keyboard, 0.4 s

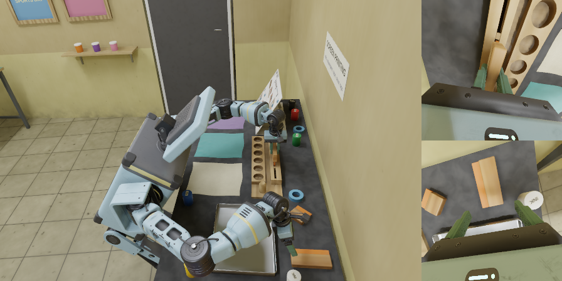R 223 991 712, 34 94 -5, -12 -1 -99, 96. L 253 1010 1281, 0 100 0, -99 0 12, 22. Base. Camera 1112, -5 58 81, 100 9 0

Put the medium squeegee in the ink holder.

L> f4 s2 x21
